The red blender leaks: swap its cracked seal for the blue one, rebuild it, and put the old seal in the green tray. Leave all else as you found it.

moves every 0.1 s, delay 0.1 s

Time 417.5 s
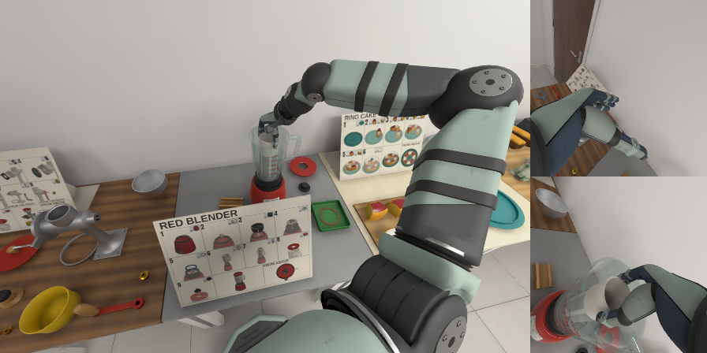C549 R502593376498600500444499583061t513505605i519579607m505576606r492536546e572529316 L390500297542533584589468468081t513510603i518411604m503411605r489410602e400517199 E472549

Rt500497500i500502499m500503500
Rt500492500i500504499m500507500r500499503
Rt500492500i500507498r500498505
Ri500508498r500498507
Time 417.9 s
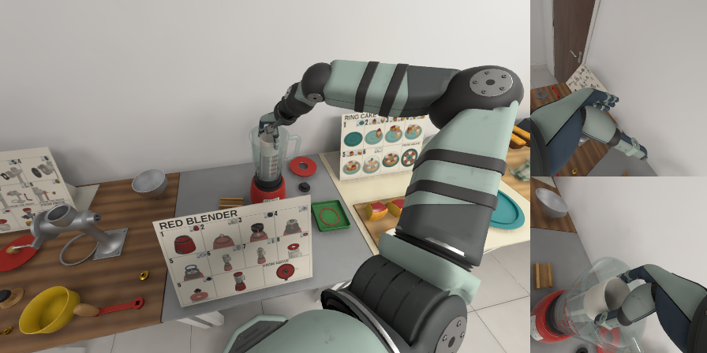C549 R502593376498600500444499583070t513499605i519582607m505581606r492535548e572529316 L390499297542533584589468468081t513510603i518411604m503411605r489410602e400517199 E472549

R501497499
R501487499r500500504
R501476498i501502499e499494496
R504471491504500502500
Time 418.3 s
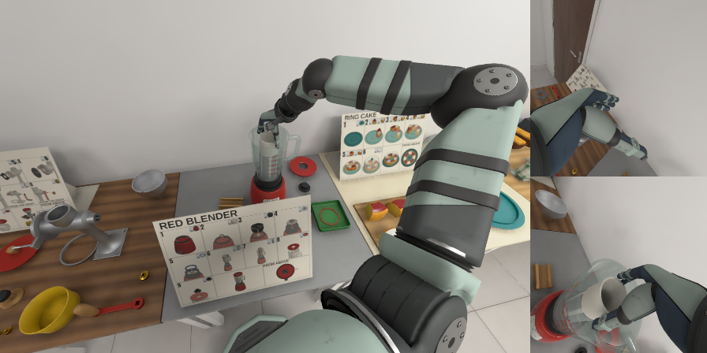C549 R502590375498600500444499583077t513495604i519587605m505583606r492534554e572529315 L390499297542533584589468468081t513510603i518411604m503411605r489410602e400517199 E472549

R509472484508501505500
R517477483512502508500i500502500
R524483486514502510500e543527487
R531489494515502510500i500501500e547546491
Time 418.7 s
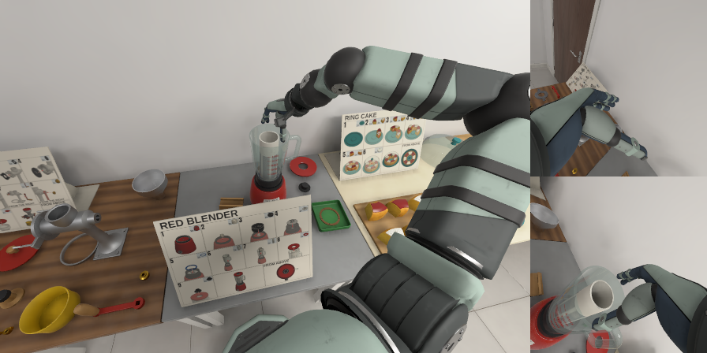C549 R508578370488598516446480582077t513495604i520587605m505583606r492534555e587533309 L390499297542533585589468468081t513510603i518411604m503411605r489410602e400517199 E472549

R537494503515502509500i500499500e544560492
R543502512513503508500i500497501e537567490
R547511520510503506500i500497500e529565487
R546519525505503502500i500500499
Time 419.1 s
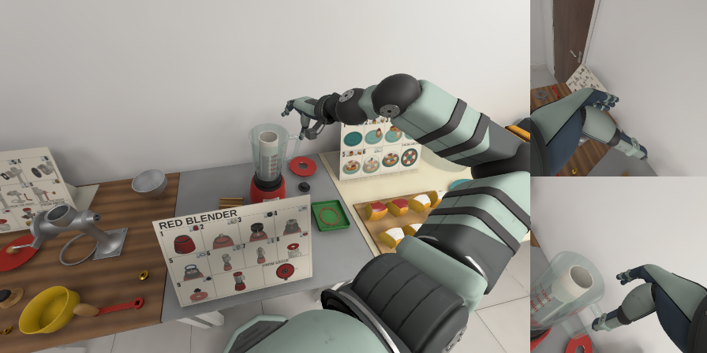C549 R522578374478592533452460578076t513495605i520584606m505583606r492534555e600553306 L389499297542533584589468468081t513510603i518411604m503411605r489410602e399517199 E472549

R541527526501503499500
R534533527497503497500i500502499
R529538527494503496500
R524541526492502495500
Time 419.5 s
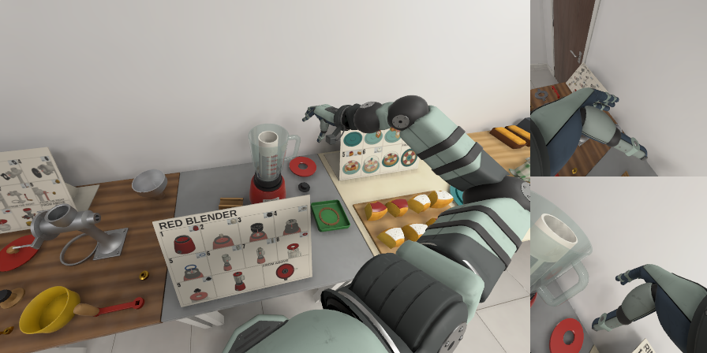C549 R540593387482593532455463581074t513495604i519580607m505583606r492534555e605569302 L390499297542533584589468468081t513510603i518411604m503411605r489410602e399517199 E472549

R520544525491501495500
R516547523491501495500
R513549522491502495500
R510549520492502495500
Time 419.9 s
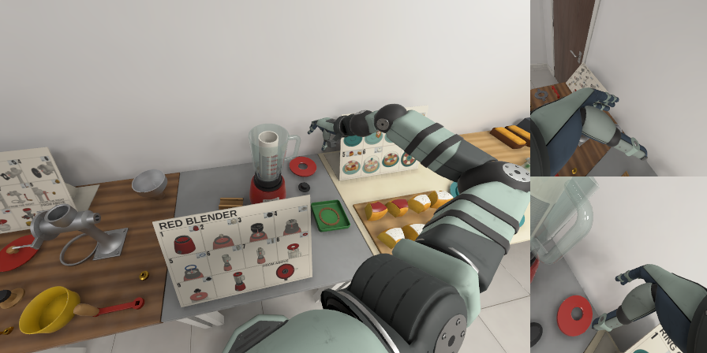C549 R548613397489598519454478586074t513495604i519580607m505583606r492534555e600562308 L390499297542533585589468468081t513510603i518411604m503411605r489410602e399517199 E472549

R507550519492501495500
R505552517492501496500
R503553516493501496500
R501553514493500497500
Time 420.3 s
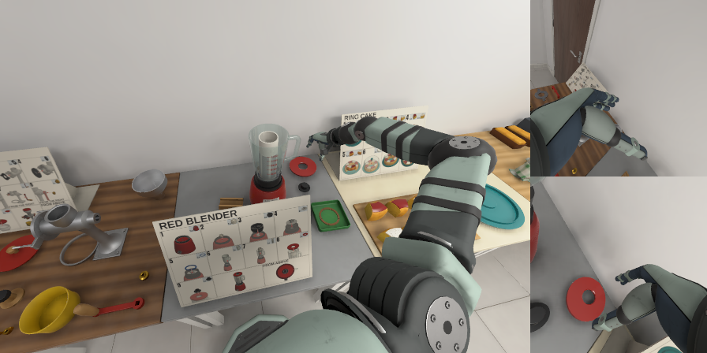C549 R551633404496600508455490589074t513495605i519580607m505583606r492534555e591559317 L390500297542533585589468469081t513510603i518411604m503411605r489410602e399517199 E472549

R499551513494500497500
R499543509496501498500
R498532506498501499500
R499516502499500499500
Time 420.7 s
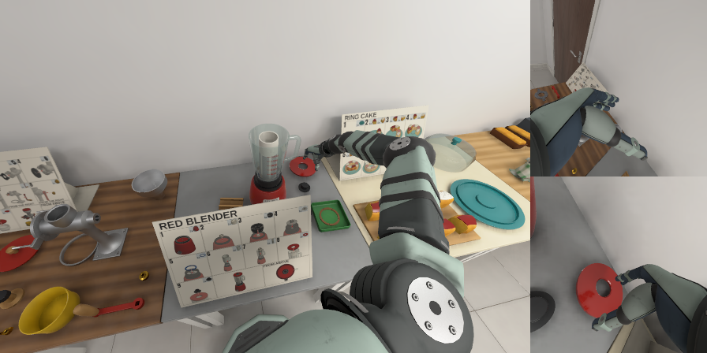C549 R552655409500600500455500589074t513495604i519580607m505583606r492534555e574569328 L390500297542534584589468469081t513510603i518411604m503411605r489410602e399517198 E472549

hold
hold
hold
hold
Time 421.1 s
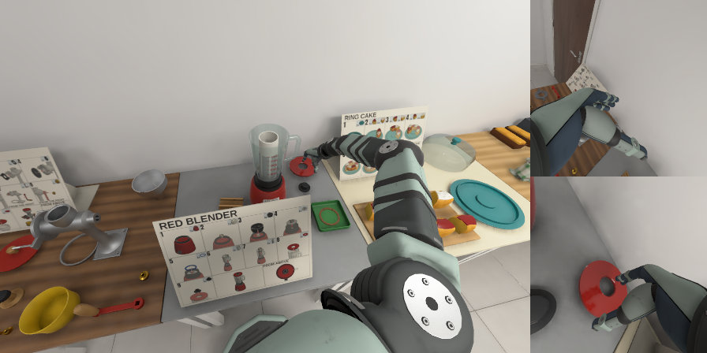C549 R551656410500600499455501589074t513495604i519580607m505583606r492534555e573570329 L390499297542533585589468468081t513510603i518411604m503411605r489410602e399517199 E472549

hold
hold
R500499499
hold
R499498498
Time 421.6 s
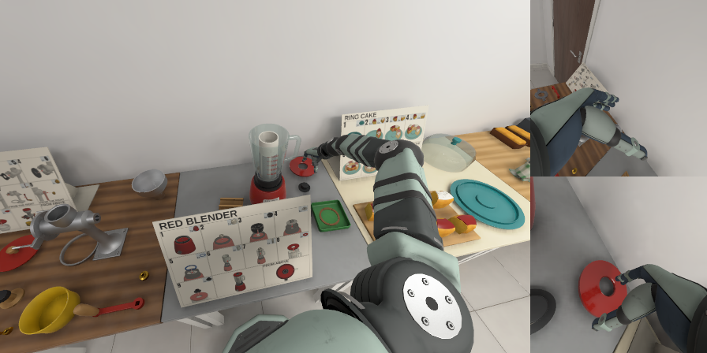C549 R551656410500600499455501589074t513495604i519580607m505583606r492534555e573570329 L390499297542533584589468468081t513510603i518411604m503411605r489410602e399517199 E472549

hold
hold
hold
R500508499t500503500m500497500
R500516499t500505500i501501498m500496500
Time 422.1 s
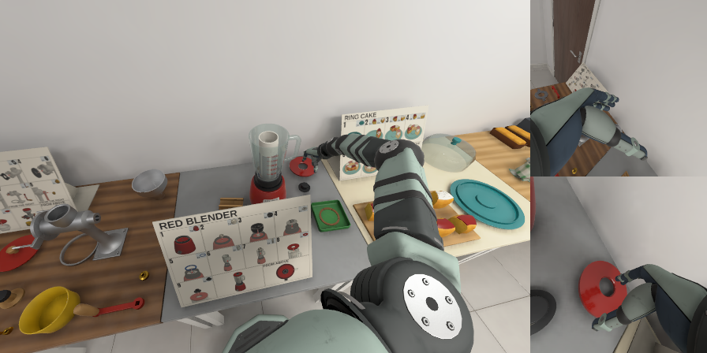C549 R551656410500600500455501589074t513495605i519580607m505583606r492534555e573570329 L390499297542533584589468468081t513510603i518411604m503411605r489410602e399517199 E472549

R499521499501501500500t500505500i501497499m500496500
R499522498t500504500i500495499m500495500
R500519498t500505500i500499499m500495500
R500513498i500498499m500496500
